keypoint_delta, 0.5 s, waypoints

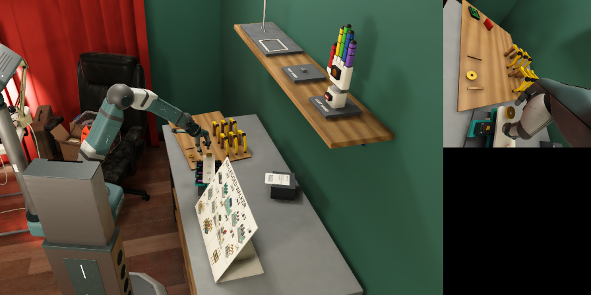R -81 1118 1549, 16 97 -16, 54 5 84, 28, tips 15 17 124, 15 76 125, 7 43 74. Base. Camera 1258, 0 58 81, 100 0 0

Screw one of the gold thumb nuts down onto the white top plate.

R492512505567485501545481501t500501500i500499501m500500501 B500500500
